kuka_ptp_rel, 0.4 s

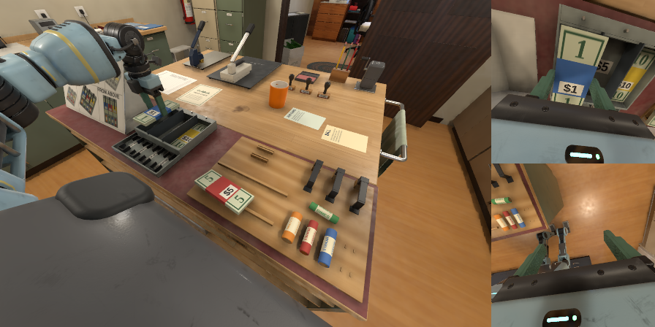R joints 26 127 37 126 137 -90 49, 322 -288 257, 0 0 -100, 0 -100 0, 110. L joints 137 75 -103 74 -87 95 -2, 485 604 80, 1 -1 -100, 0 -100 1, 65. Torso joints 380. Base. Head 32 49. Camera 191 41 400, 56 35 -75, 52 -85 0

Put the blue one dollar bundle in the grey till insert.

L: PTP_REL {A1 -0.33, A2 -0.14, A3 0.00, A4 -0.84, A5 -0.02, A6 -0.28, A7 -0.71}
L: GRIP(45.4)
